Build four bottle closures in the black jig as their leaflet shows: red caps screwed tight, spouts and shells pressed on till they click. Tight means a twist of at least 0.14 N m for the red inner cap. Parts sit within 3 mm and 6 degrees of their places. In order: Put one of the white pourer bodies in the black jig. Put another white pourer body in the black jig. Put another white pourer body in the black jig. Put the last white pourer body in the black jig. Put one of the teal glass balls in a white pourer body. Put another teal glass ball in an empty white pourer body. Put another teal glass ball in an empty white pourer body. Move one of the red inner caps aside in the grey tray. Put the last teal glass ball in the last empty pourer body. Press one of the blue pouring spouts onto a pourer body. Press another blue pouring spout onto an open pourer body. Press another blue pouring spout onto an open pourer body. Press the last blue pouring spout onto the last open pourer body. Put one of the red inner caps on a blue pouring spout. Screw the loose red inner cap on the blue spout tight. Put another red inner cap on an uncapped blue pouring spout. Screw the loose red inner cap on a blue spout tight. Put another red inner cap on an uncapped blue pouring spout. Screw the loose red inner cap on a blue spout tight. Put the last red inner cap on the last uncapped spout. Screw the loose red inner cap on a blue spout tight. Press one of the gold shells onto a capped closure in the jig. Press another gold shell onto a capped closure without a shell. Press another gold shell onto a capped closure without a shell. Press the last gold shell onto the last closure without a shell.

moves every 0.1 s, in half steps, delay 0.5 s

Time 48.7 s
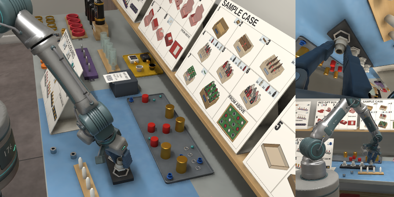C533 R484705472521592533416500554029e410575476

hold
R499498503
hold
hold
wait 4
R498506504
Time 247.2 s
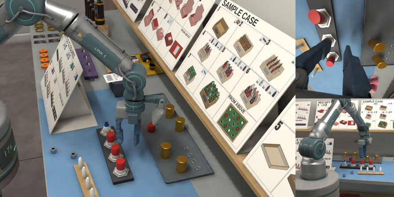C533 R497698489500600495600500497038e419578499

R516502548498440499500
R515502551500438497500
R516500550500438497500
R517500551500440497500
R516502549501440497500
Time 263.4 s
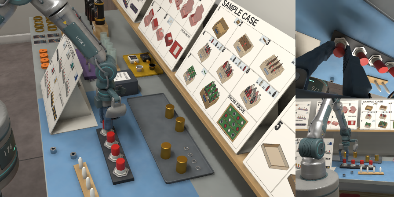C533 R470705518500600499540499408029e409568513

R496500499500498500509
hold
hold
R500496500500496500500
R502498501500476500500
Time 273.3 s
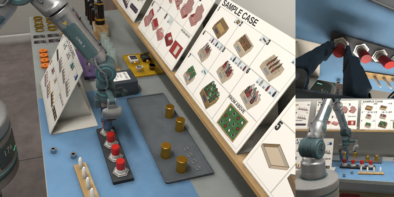C533 R470706518500600500530500404031e409568512

R510498510500392500500
R508498512502384501500
R504498515503384500500
R501498515502384499500
R497496515502392500500
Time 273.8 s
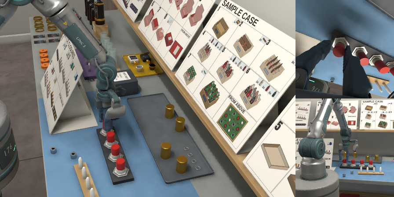C533 R470706519499600500550500414038e410569513

R496496512502414500500
R497498508502442500500
R497498503500472500500
hold
hold
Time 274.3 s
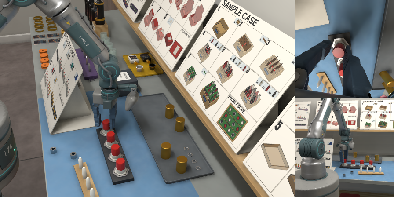C533 R472706522500600499600500498038e411570515

hold
R497496496
R495496496500500500462
R497496497
hold
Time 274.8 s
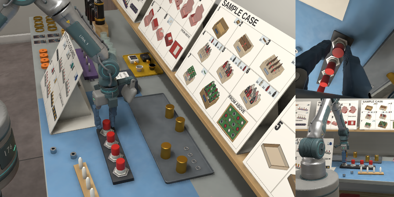C533 R472706524500600499591500542038e410569516

hold
hold
R498498499501506498500
R499500497501514498500
R498500495500532500500
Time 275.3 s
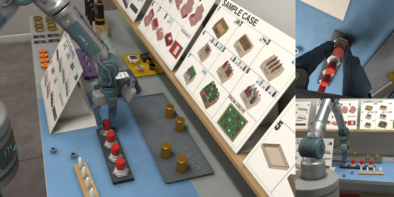C533 R472706524500600499591500542030e410569515

R499500491500550500500
R499500489500578500500
R497500485498600500500
R495500484498612500500
R492500485498614500500
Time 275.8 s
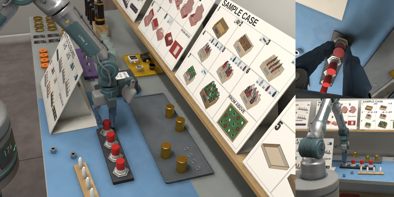C533 R472706523501600499593500536029e410569515

R488500485498614501500
R485500488498608501500
R486500491497590500500
R489500495497566500500
R491500496499536502500
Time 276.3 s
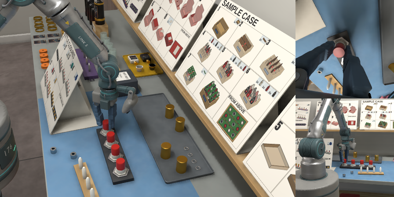C533 R472706520500600500590500456029e410569514

R494500498499512502500
hold
hold
R496500499499498502514
R496500499499498502509
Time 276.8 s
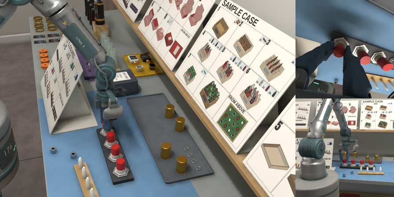C533 R470706518500600500532500405029e409568513

hold
hold
R498498499500496500500
R500498500500476500500
R504498501501450498500
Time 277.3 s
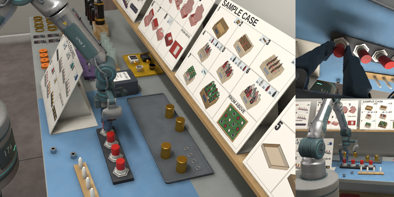C533 R470706518499600500530500405029e409568512

R509496506501420498500
R509496509500398500500
R509498512500386500500
R508498515503382500500
R503498517503382501500
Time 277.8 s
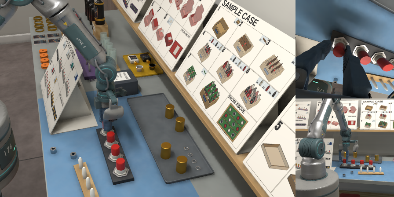C533 R470706518499600500541500409038e410569512

R498498515502388499500
R495498512502408500500
R495496507502432500500
R497498503500462500500
hold
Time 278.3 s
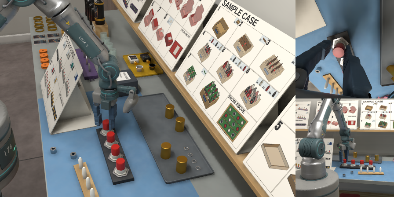C533 R473706521500600499598500481038e411570514

hold
R498496499
hold
hold
R496496498500500500462
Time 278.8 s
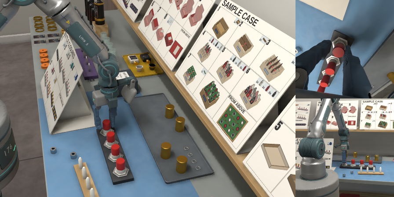C533 R472706524500600499590500543038e410569515

hold
hold
hold
R498496499501502498500
R498498499501506498500
R499500497500514500500
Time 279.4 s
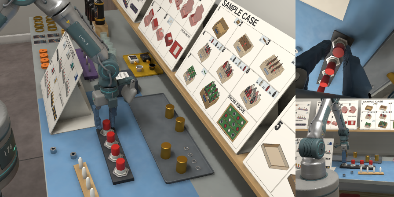C533 R472706524500600499590500543038e410569516

R500500496500532500500
R500500494500550500500
R499500489500578500500
R499500487500600500500
R495500486498612500500
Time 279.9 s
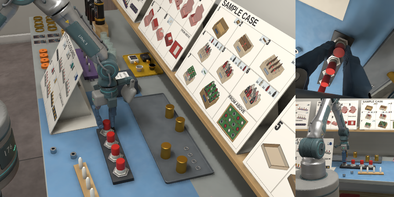C533 R472706524501600500591499541029e410569515

R492500487498614500500
R489500487498614501500
R487500490498610501500
R487500493497590500500
R488500496497566500500
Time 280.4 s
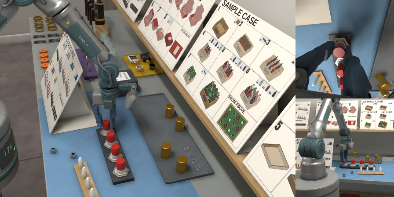C533 R472706522500600500599500486029e410569514

R492500498499536502500
hold
hold
R496500501500500500514
R496500501500500500509
